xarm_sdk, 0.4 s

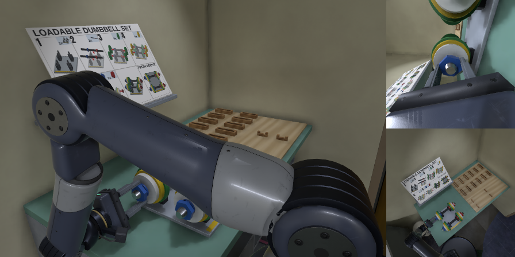R 515 -119 85, 0 -100 0, -34 0 -94, 46. Base. Camera 33 302 517, 53 -76 -37, -83 -56 -3
arm.set_servo_cartesian([515.0, -119.1, 85.1, -90.3, -19.8, -179.8])
arm.set_gripper_position(358)
base.move(0.0, 0.0, 0.0)

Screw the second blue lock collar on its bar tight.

arm.set_servo_cartesian([515.1, -119.2, 84.8, -90.1, -14.4, -179.8])
arm.set_gripper_position(282)
base.move(0.0, 0.1, 0.0)
